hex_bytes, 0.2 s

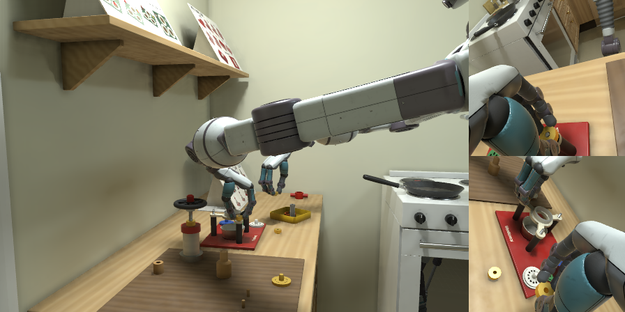R 156 312 1486, 0 100 0, -86 0 -51, 17, tips 21 38 153, 34 76 154, 8 75 154. L 13 343 1251, 0 100 1, -96 1 -27, 17, tips 22 -38 153, 33 -77 154, 9 -76 154. Base. Camera 457, 0 12 99, 100 1 0

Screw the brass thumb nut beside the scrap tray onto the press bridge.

800800800800800800FC1800800800800800800800800800800800800800800800F857FC89482580B7C88128017B981A800800800
